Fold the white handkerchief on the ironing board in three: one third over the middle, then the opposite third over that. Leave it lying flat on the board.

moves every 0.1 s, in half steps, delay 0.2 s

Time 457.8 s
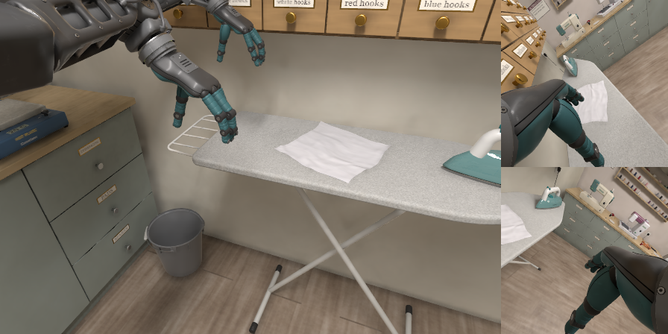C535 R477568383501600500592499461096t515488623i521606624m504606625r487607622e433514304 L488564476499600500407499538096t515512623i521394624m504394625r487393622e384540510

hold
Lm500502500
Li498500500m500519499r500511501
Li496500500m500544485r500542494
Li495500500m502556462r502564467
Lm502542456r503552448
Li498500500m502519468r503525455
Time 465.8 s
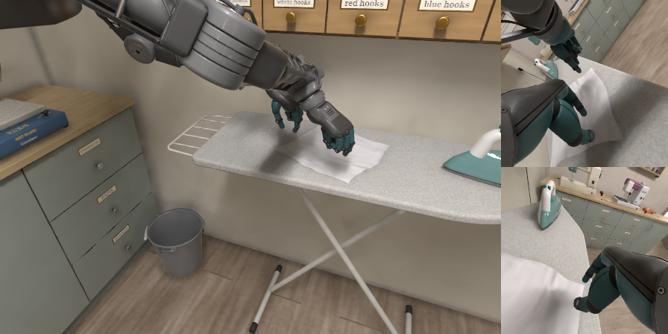C535 R554610432516597520569503427019t515523625i515571626m506543574r490541566e490528367 L523613466511598518420498560017t515476624i515431625m506457575r490459566e416556506

R500498500e503504497 Le501508502
Re504508494 L500498500
Re504512492 Le500518504
Re504512492 Le500518504
Re505514492 Le500522506
Re507518489 Le502526506
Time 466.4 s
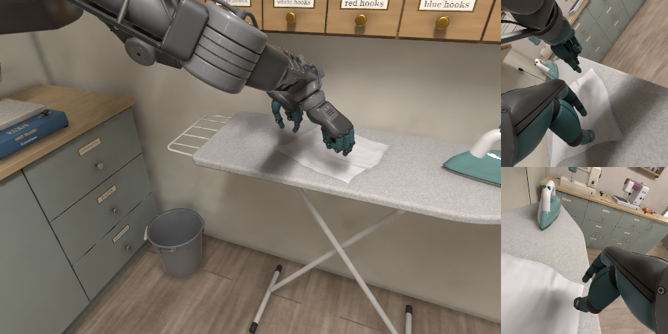C535 R554610432516597520569503427019t515523625i515571626m506543574r490541566e490530366 L523613466511598518420498560017t515476624i515431625m506457575r490459566e416559506

Re507520489 Le502530506
Re507522489 Le502532506
Re507524489 Le505534507
Re507526489 L500498500e505536507
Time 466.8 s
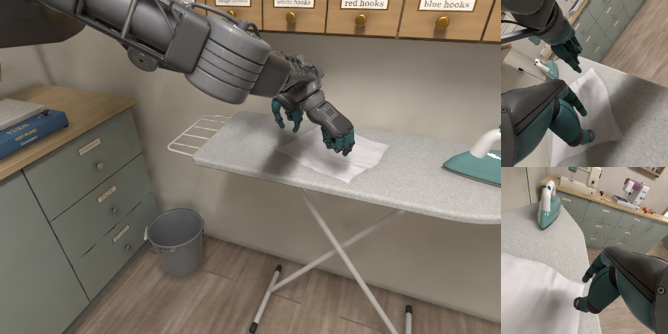C535 R554610432516597520569503427019t515523625i515571626m506543574r490541566e491533364 L523612466511598518420499560017t515476624i515431625m506457575r490459566e417564508

Re507526489 Le505538507
Re507526489 Le507538506
Re507526491 Le508538505
Re507526491 Le508536505
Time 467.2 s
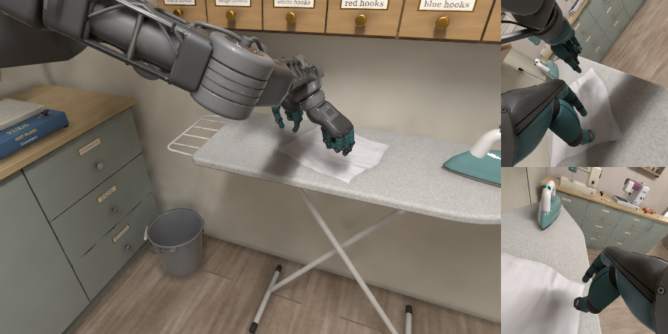C535 R554610432516597520569503427019t515523625i515571626m506543574r490541566e493539361 L523612466511598518420498560017t515476624i515431625m506457575r490459566e418571509

Re505526492 Le508536505
Re505526492 Le508536505
Re506528493 L500500500e510536505
R502500499e506528493 Le510536505
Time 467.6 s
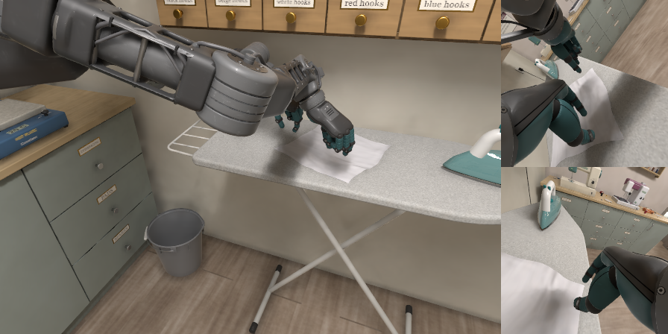C535 R554610432517597520569503427019t515523625i515571626m506543574r490541566e494544359 L523612466511598518420499560017t515476624i515431625m506457575r490459566e419579510

R502500499e506528493 Le512536504
Re506528493 Le512536504
Re505528496 L499500498e514534503
Re505526496 Le513534501
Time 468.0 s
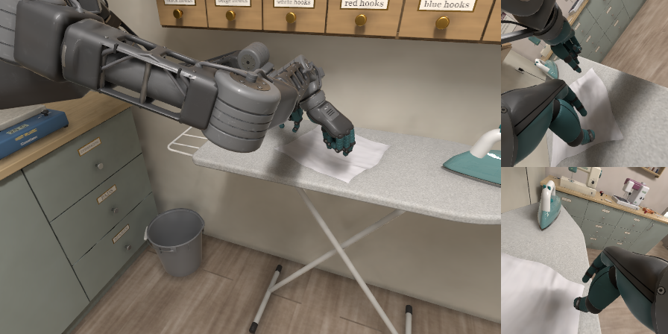C535 R554610432517597520569503427019t515523625i515571626m506543574r490541566e495550357 L523612466511598518420498560017t515476624i515431625m506457575r490459566e421587511

R500502500e505524496 Le513530501
Re503520497 Le511526502
Re504516499 Le509520501
Re502514499 L500502500e506516500
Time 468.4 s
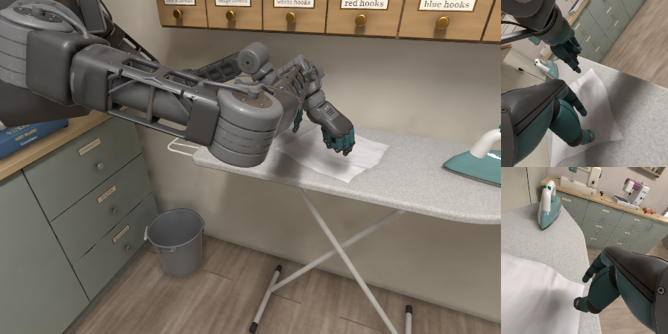C535 R554610432516597520569503427019t515523625i515571626m506543574r490541566e496555356 L523613466511598518420498560017t515476624i515431625m506457575r490459566e424594511

Re502512499 Le506514500
hold
R500502500
Re500504500 Le503504501
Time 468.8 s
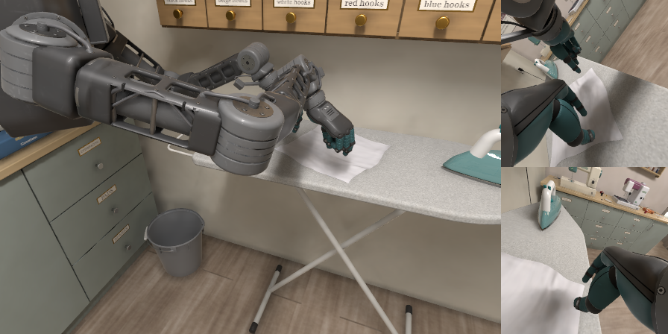C535 R554610432516597520569503427019t515523625i515571626m506543574r490541566e497558356 L523613466511598518420498560017t515476624i515431625m506457575r490459566e426597512

hold
hold
hold
hold
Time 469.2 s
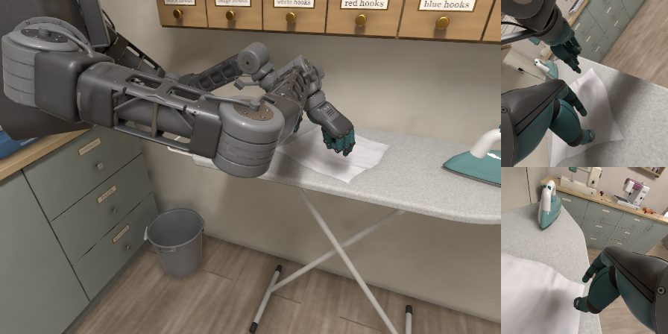C535 R554610432516597520569503427019t515523625i515571626m506543574r490541566e497559356 L523613466511598518420498560017t515476624i515431625m506457575r490459566e426598512

R500502500
R505522492 L496520495498506501500
R513550483500504500500 L493548488497512503500
R515568477 L491564486497514503500
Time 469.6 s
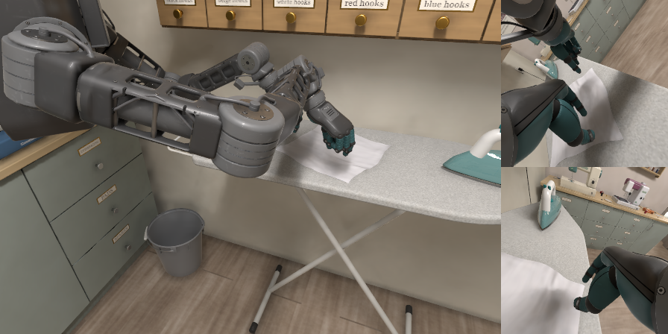C535 R554610432517597520569503427019t515523625i515571626m506543574r490541566e497559356 L523613466511598518420498560017t515476624i515431625m506457575r490459566e426598512

R512568481501504502500 L491564486496514501500
R510556486 L495552491498510501500
R505540492500502500500 L498538494
R503524497 L499522498
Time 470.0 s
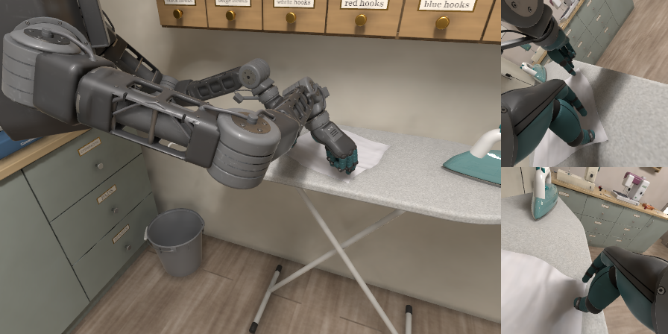C535 R557624427516597519567504426019t515523625i515571626m506543574r490541566e495564355 L521625463511598514426498568017t515476624i515431625m506457575r490459566e423601512

R500514500 L500512500
R498512501 L500508500
hold
R496508501i500502501 Li499497501
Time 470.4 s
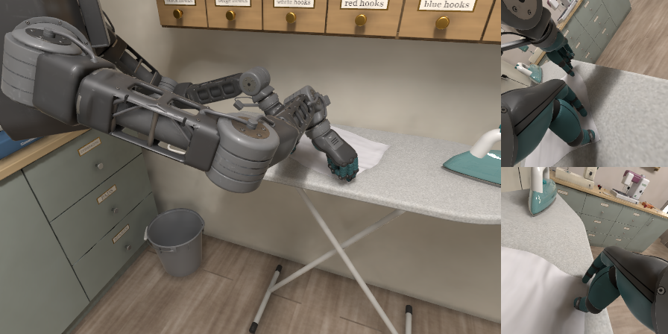C535 R558627427517597519566503425019t515523625i515569625m506543574r490541566e494566355 L522629462511598514427499568016t515476624i515432625m506457575r490459566e421602511

Ri500503501
hold
R498508501 Lt501499500i499496501
Ri500503501 Li499495501
hold
Ri500504501 L499508503t501499500
Ri500504500 Li499494501
Rt501503500i500499500 L499508503501500502500t501496500i499498501
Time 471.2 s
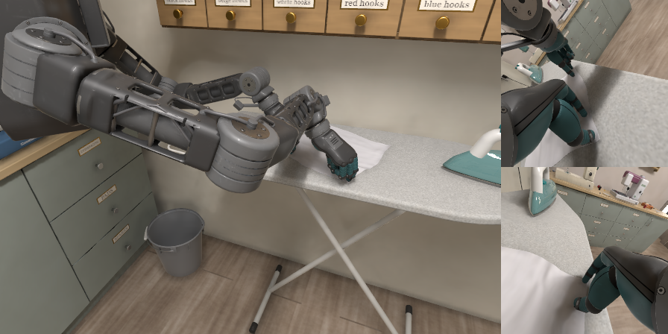C535 R558627427517597519566503425019t515523625i515570625m506543574r490541566e494566356 L522629462512598514427499569016t515476624i515433625m506457575r490459566e421602511

R497508503t500506500i500495500 L500508500t501494500i500503501
R495506504i500496500 L502508499
R494506507t500505500i500495500 L504506499t500495500i500505500
R490508508t500505500i500494500 L502508499t500496500i501505500
R489508510t500505500i500498500 L503508497t500496500i501505500
R487508511t500505500 L503508497t500495500i501505500
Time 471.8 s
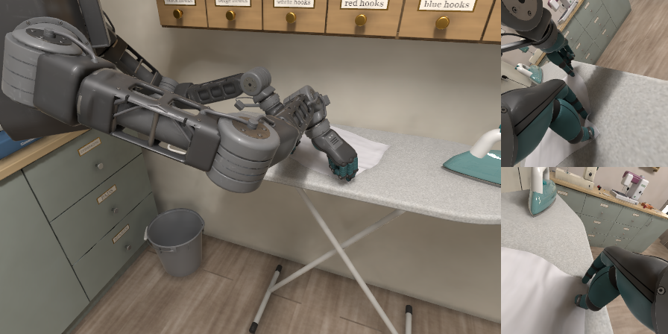C535 R558627427517597519566503425013t515528625i515569626m506543574r490541566e494566356 L522629462512598513427499569009t515471624i515437625m506457575r490459566e422602511

R486508509t500505500 L501508497t500495500i500504500
R486508509t500505500 L499508498t500495500i500504501
Rt500505500 Lt500494499i500504500
R491508505t500505500i500497499 Lt500494500i500505500
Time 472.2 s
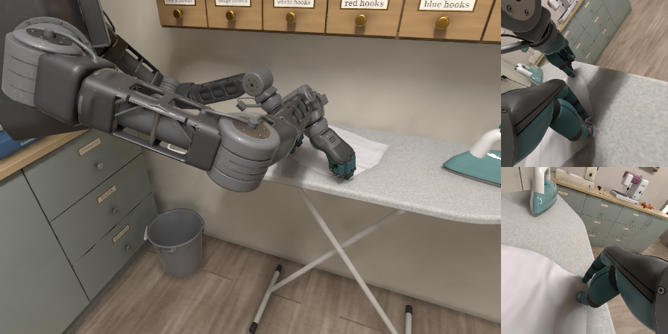C535 R557627428517597519566503425008t515534625i515570626m506543574r490541566e494567357 L524629461512598514427499569001t515467625i516444625m506457575r490459566e423601510

Rt500505500 L496510501t500494500i501505499
Rt500505500 Lt500494500
Rt500506500i500498500 Lt500497499i501505498
Ri500499500 Lt501490497i501509497m500500499
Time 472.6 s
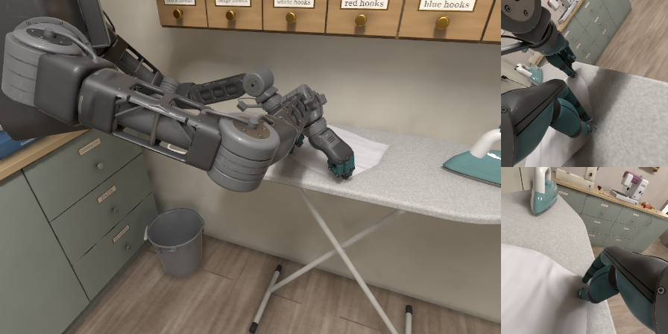C535 R556627429517597519566503425002t515540625i515570626m506543574r490541566e494567357 L524629460512598514427499569000t515463625i516447626m506457575r490459566e423601509

Rt500504500 Lt502481493i503517493m500500497r500500497
Rt500506497i501490498m500500499 Lt503473489i505524489
R494508502t501515494i502481495m500500497r500500497 Lt503473489i505524489m500500497
Rt502522490i504474492 Lm500500497r500500497
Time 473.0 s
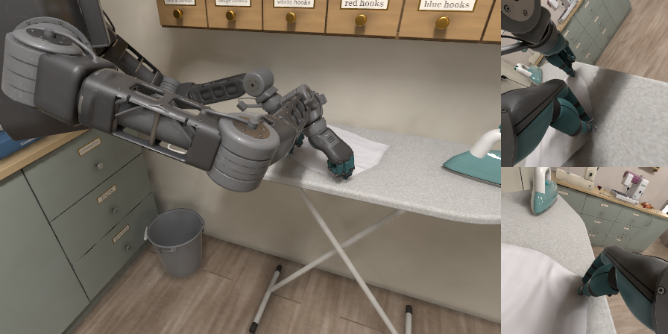C535 R556627429517597519566503425000t515545625i515570626m506544574r490541566e494567357 L524629460511598514427499569000t515462625i516448626m506457573r490459565e424601509

Rt502518492i503479493m500500497r500500497 Lt503475490i504523490m500500497
R494504502t502516493i503482494m500500497r500500497 L496506501t502479492i503518492m500500497r500500497
R494502502t501514494i502483495m500500497 L496504501t502481494i503516494m500500497r500500497e501492515
R494500502t501513494i502484495m500500497r500500497 Lt501479493i502517493m500500497e503488520
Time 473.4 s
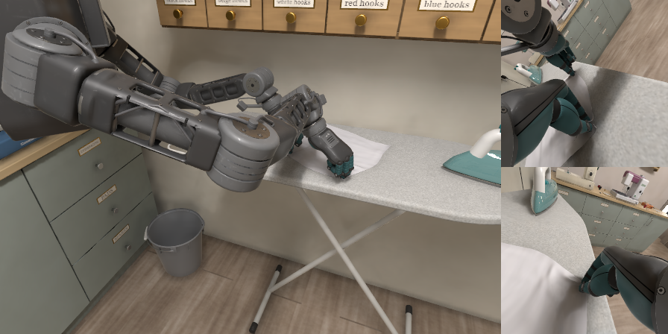C535 R556627429517597519566503425000t516550623i515564625m506544572r490541563e494567357 L524629460511598514427499569000t515462625i517449626m506457570r490459561e424601509

Rt501513495i502485496m500500497r500501497 L496502501m500500497r500499497
R498498501t501512495m500500497 Lt502479493m500500497e504492516
R500496500i502486496m500500497r500501497 L497498499
R500492500t501513495i502485496m500500497 L498492501t501481494i500516494m500499498r499499499e506486521
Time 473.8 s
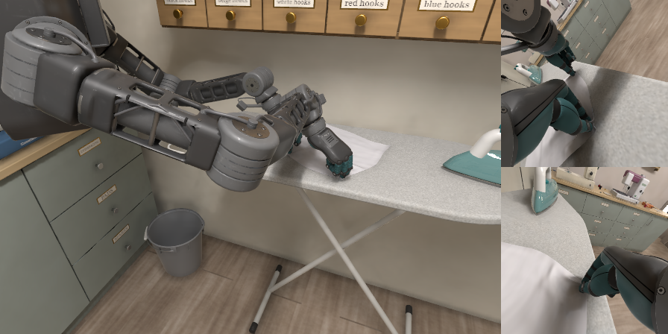C535 R556627429517597519566503425000t515549623i515564625m507544568r490541560e494567357 L524629461511598514427498569000t515462626i519449626m506456566r490459558e424599512

R499486498m500500497r500501498 L497486499t501482494i500514494e508484521
R499478496m500500497 L497480499t500487496i497510496m500499499r500499499
R496476495m500501498r500501499 L496476495t501488497i495508497m500500501
R496484495 L496484495r500500501
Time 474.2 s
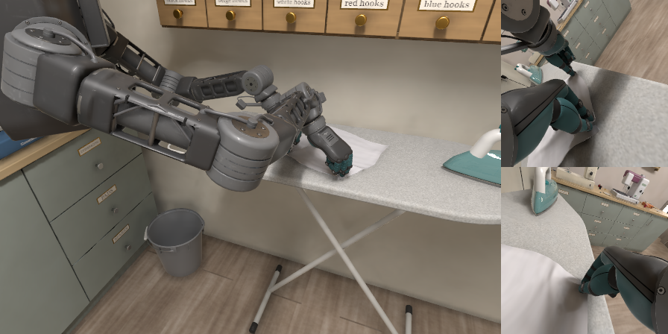C535 R555626429516597519566504425000t515549624i515563625m507544565r490542557e495566357 L523628460511598514427498569000t515461626i523450625m506456563r490458557e426597516

hold
Rm500500499 Lm500500501
L501500502
Lr500500501
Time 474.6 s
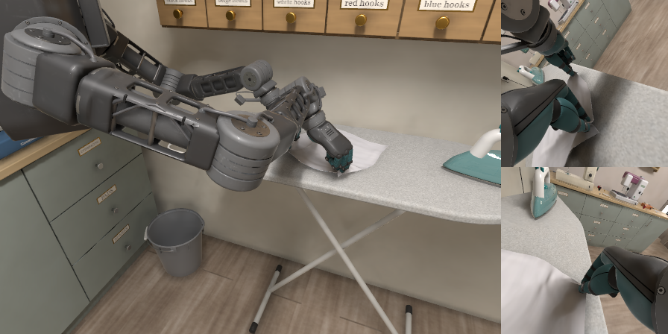C535 R555622429516597519566504425000t515549624i515563626m507545563r490543556e495565355 L523624460511598514427498569000t510460625i516448626m506456564r490457557e426596516

hold
R500500500
hold
hold
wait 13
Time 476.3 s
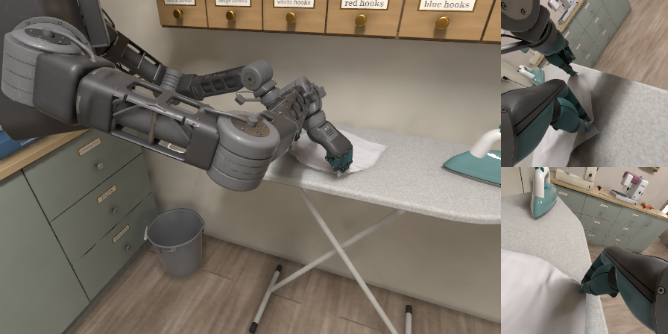C535 R555622429516597519566504425000t515549624i515563626m507545563r490543556e495565355 L523624460511598514427498569000t510460625i516448626m506456565r490457558e427596516

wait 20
R493502488 L491502488
R485504476499500498500 L483504476
R473506461 L472504464
R463506456 L463504456
R459504453 L457504454
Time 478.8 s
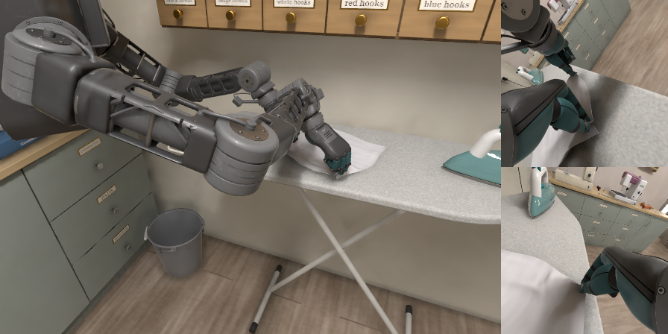C535 R553622427517597519566503425000t515549624i515563626m507545563r490543556e494565353 L521624458511598514427498569000t510460625i516448626m506456565r490457558e426597515

R459504453e485494448 L457506454
R465504462e486492456 L465504462
R474502471e489496470 L474504471
R486502486e494498483 L488502485
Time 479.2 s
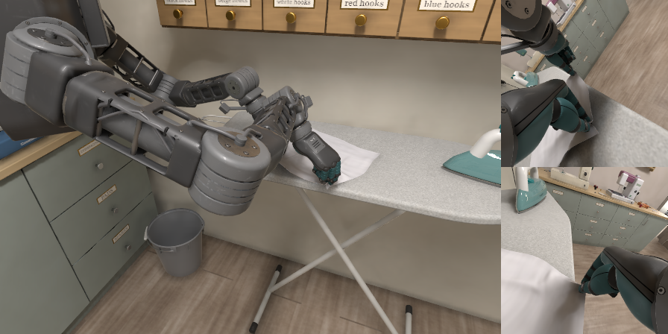C535 R544624416518597519566503425000t515549624i515563626m507545563r490543556e491565342 L512625448511598514427498569000t510460625i516448626m506456565r490457558e423600513

hold
hold
L500500500
R500500500
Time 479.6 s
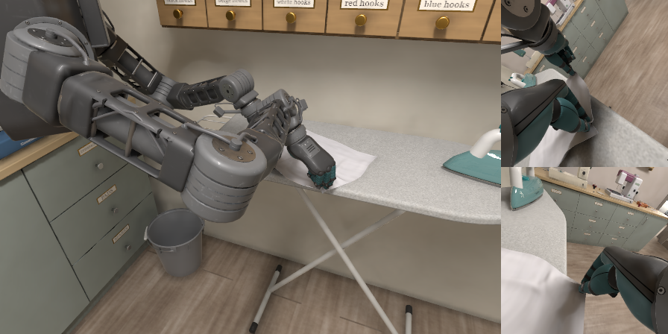C535 R541624413517597519566503425000t515549624i515563626m507545563r490543556e489565338 L509626445511598514427498569000t510460625i516448626m506456565r490457558e421602512

hold
hold
hold
hold
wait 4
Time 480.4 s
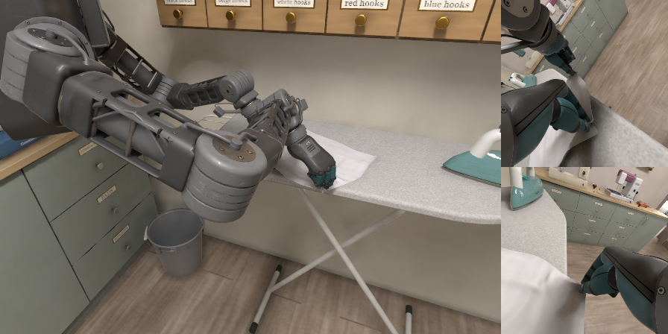C535 R541624414517597519566503425000t515549624i515563626m507545563r490543556e489565338 L509626445511598514427498569000t510460625i516448626m506456565r490457558e421602512

hold
hold
hold
hold
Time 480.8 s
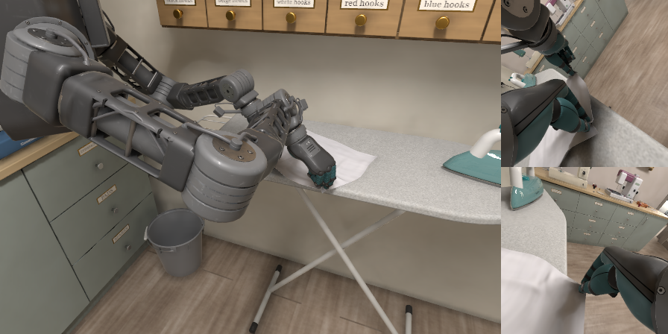C535 R541624414517597519566503425000t515549624i515563626m507545563r490543556e489565338 L509626445511598514427498569000t510460625i516448626m506456565r490457558e421602512

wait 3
R510490511496502506500 L511490513490500508500
R522478524490502512500 L523478528480500516500e523476521
R533466537485500516500 L536466540476500522500i502511496e535462532
R536464540483498517500 L540462545474500522500e536462523
R538470539483498517500 L539472543473500525500i502510497
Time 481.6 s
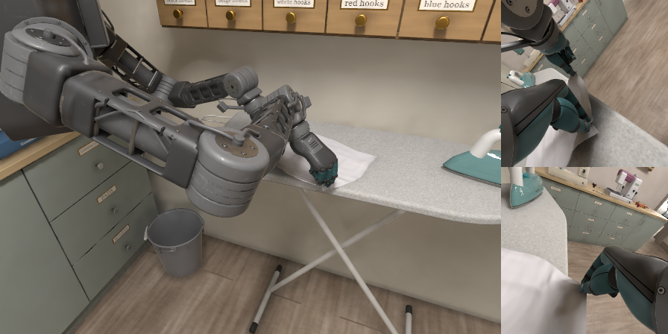C535 R542623414515597517566503425000t515549624i515563626m507545563r490543556e491564342 L510625446507599509427499569000t510460625i516448626m506456565r490457558e423600514

R539482541482500520500 L539484543473500525500
R540494545482500520500 L543496546473500525500t505487496i501511496
R541506547483498517500 L543506548472500523500t505485495i501513495m500500499r500500499
R539518541485498516500 L537520544474500522500t505484495i502514495r500500498
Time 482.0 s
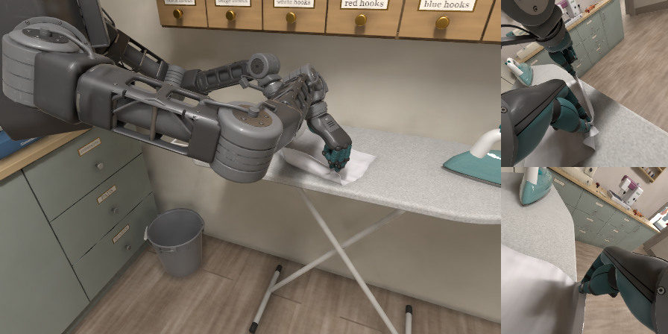C535 R551616423500600504565503424000t515548624i515563626m507545563r490543556e497561358 L519618455487599489428498569000t511460626i517449626m506456565r490457558e431593516

R533530537485500516500 L533530537476500522500t506482494i503515494
R528536530486500514500 L528536530479500518500t506480494i503517493m500499499
R522536524489500510500 L524538525482500515500t505480493
R513522512493500505500 L512526515491500510500
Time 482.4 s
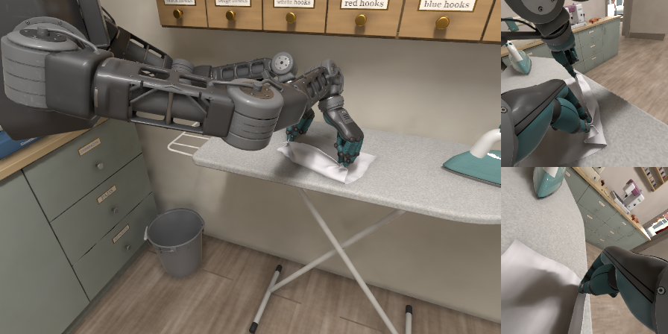C535 R558619431486599492565503424000t515548624i515563626m507545563r490543556e498560379 L526621463471591471428499569000t512460626i519450626m506456564r490457556e438587513

Lr500499500
R501502497 L500502500500498500500
Lt505485496i501513495
Lt505489497i500509496
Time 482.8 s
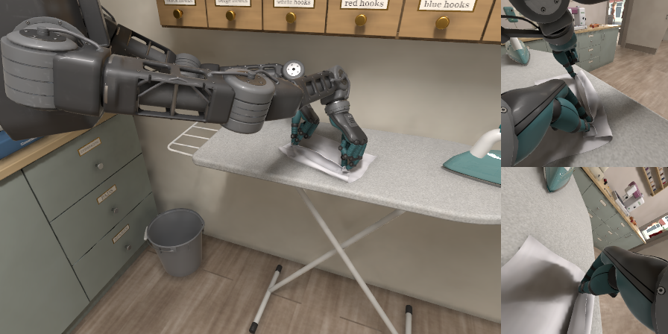C535 R561624435481597487565503424000t515548624i515563626m507545563r490543556e495560392 L529626466464586464428499570000t510459625i518449626m506455563r490457556e442583509

Lm500501501r500501501
hold
Lr500501501
R502500499t501509497i502489497m500499501r500500501 L496500501t506494499i501507498m500500502r500501502
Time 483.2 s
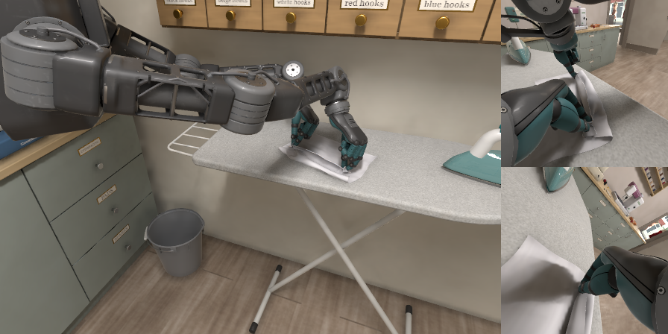C535 R561624434481597487565502424000t515548624i515563626m507545563r490543556e495560391 L529626466464586464428499569000t510459625i517448626m506455563r490456556e442583509

R505500496t500493500i501497498m500498504r500499505 L494500507t506505500i500496500r500501505
R511500494t500479501i500506500m500499506r500498508 L493500511t506515500i499486500m500500506r500501505
R514500493t499475500i499508500m500499509r500499507 L494500513t505517499i498483499m500500506r500501506
R516498496505494496500t499479499i499509501r500499505 L495498515506502493500t502514499i499485499r500501505
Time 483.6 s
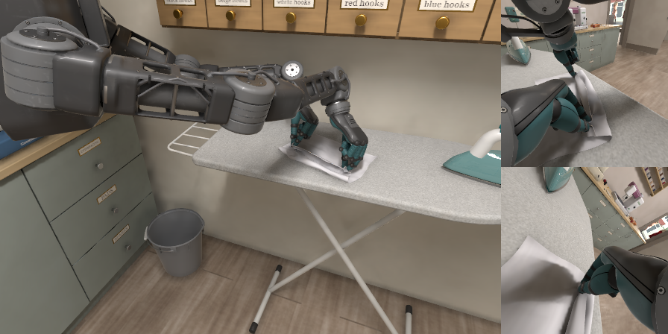C535 R561624434481597487565502424000t515548624i515563626m507545564r490543556e495560391 L529626466464586464428499569000t509459625i516447626m506456565r490458558e441584510

R517498500512488491500t500490499m499500505r500499503 L496498518516502486500i499493500
R521500505515486488500 L504498522524502478500t500502500m500500502
R526502514515484488500e508494476 L511498524526502478500
R530500523517484487500 L519496529524504478500i500501500m500500502
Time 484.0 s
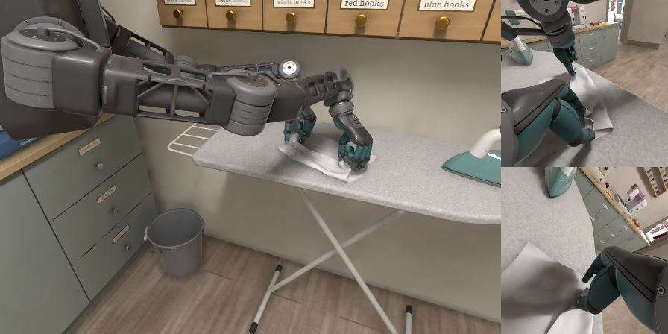C535 R565624433484598490569503427019t515523624i515571625m507543573r490541565e496560388 L528626470468589468428499569018t515476624i515430625m506456571r490460566e439586513

R531494527517484487500 L524494532523504476500
R525492523513488489500 L523490528520502480500m500500501
R518488521510490492500 L516486520516500486500m500501501
R517484524510490492500 L518484519514500486500
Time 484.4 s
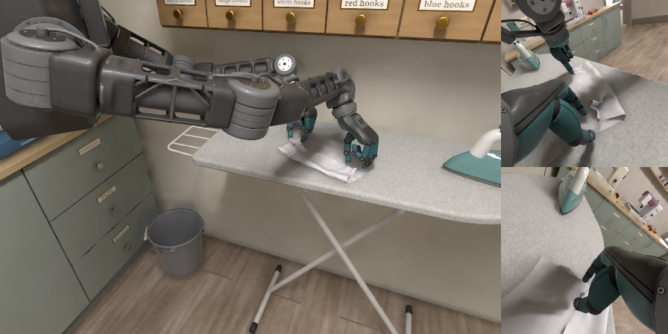C535 R571624437494600499577504436020t515522624i515571625m506544574r490540566e497559384 L532626477484598485430499571019t515476624i515430626m506456573r490460566e437586517

R521480528514488491500 L525482523517502483500
R524484536515486488500 L536482527520502480500
R524486542517484487500 L543486529524502478500
R523490545517484487500 L543490529524502478500
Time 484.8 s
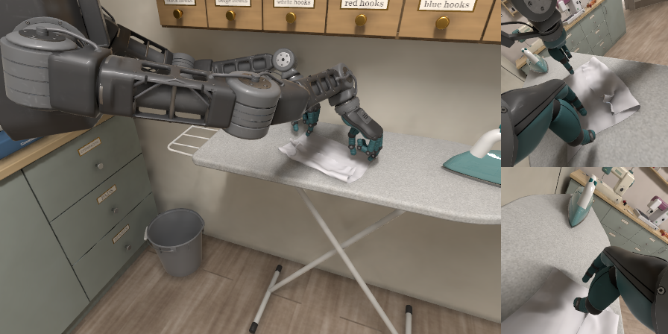C535 R576621443500600507582504443020t515522624i515571625m506544574r490540566e497558384 L537623481495600497430499571018t515476624i515430626m506457574r490460566e437584519

R522494541515486488500 L539494524522504479500
R515498529509490490500 L527496516516502486500
L513498506508500493500
R501500502
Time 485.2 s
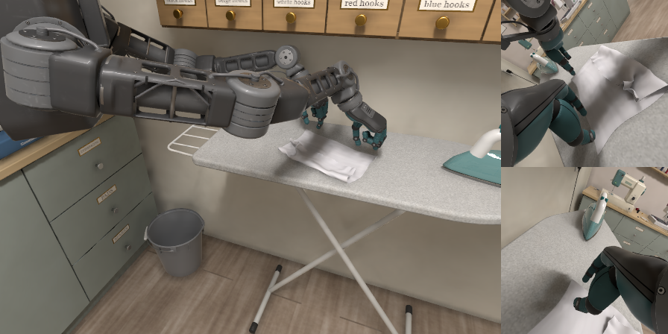C535 R581619452507598518588502452020t515522624i515571625m506544574r490540566e497559385 L546620488511599513431498572018t515476624i515430626m506457574r490460566e439581519

hold
L498502501
hold
R500500500
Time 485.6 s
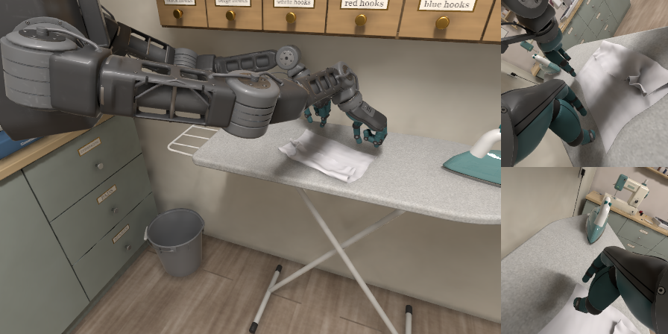C535 R582618453509598519589501454020t515522624i515571625m506544574r490540566e497559386 L548620489514598516431498572018t515476624i515430626m506457574r490460566e440581519

L500502500
hold
hold
hold
L481492473
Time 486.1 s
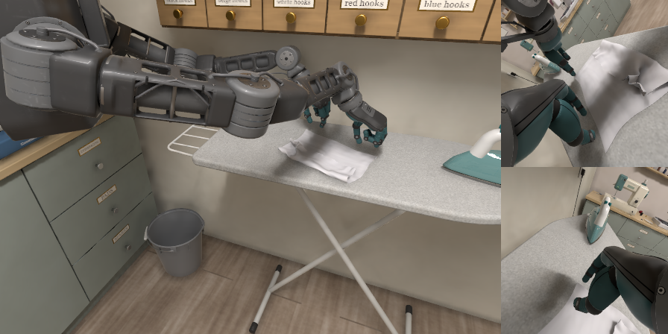C535 R582618453509598519589501454020t515522624i515571625m506544574r490540566e497559386 L548621489514598516431498572018t515476624i515430626m506457574r490460566e440581519

L464484443
L450486422
L444494418
L442504419
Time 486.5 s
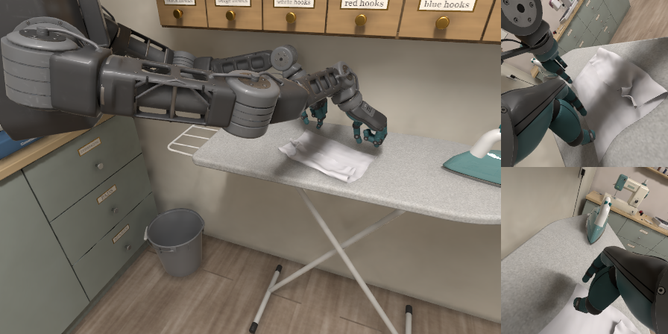C535 R582618454509598519589501454020t515522624i515571625m506544574r490540566e497559386 L543618481514598516431498572018t515476624i515430626m506457574r490460566e438583519

L444514423
L455526436
L466534453
L482536481
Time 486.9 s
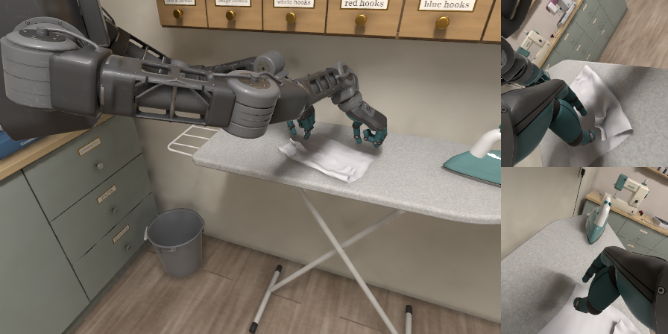C535 R582618453509598519589501454020t515522624i515571625m506544574r490540566e497559386 L531620465514598516431498572018t515476624i515430626m506457574r490460566e433590518

L497532503
L511522524
L518510532
L521502535
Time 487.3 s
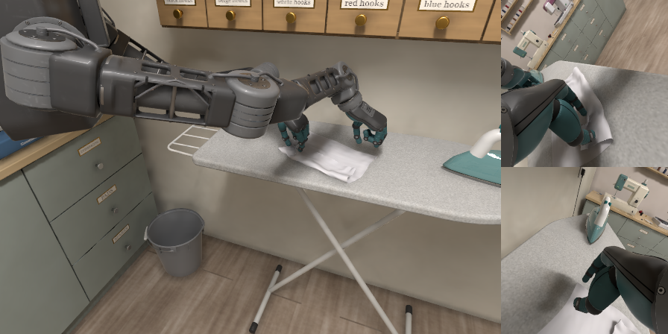C535 R582619453509598519589501454020t515522624i515571625m506544574r490540566e497559386 L528626461514598516431498572018t515476624i515430626m506457574r490460566e429594517

L518502532
L510504522
L505506509
hold
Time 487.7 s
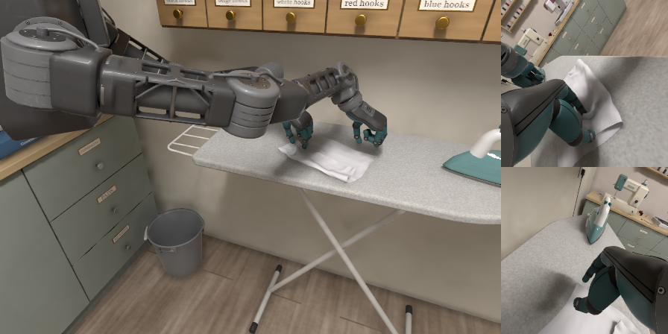C535 R582618453509598519589501454020t515522624i515571625m506544574r490540566e497559386 L532628469514598516431498572018t515476624i515430626m506457574r490460566e430592518

hold
hold
hold
hold
hold
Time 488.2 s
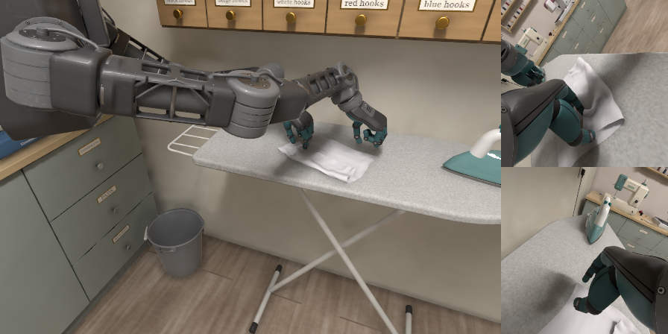C535 R582618453509598519589501454020t515522624i515571625m506544574r490540566e497559386 L532629469514598516431498572018t515476624i515430626m506457574r490460566e430592518

L500498500
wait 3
Lt500508500i500492500
L497502503
L495504504
L494506507
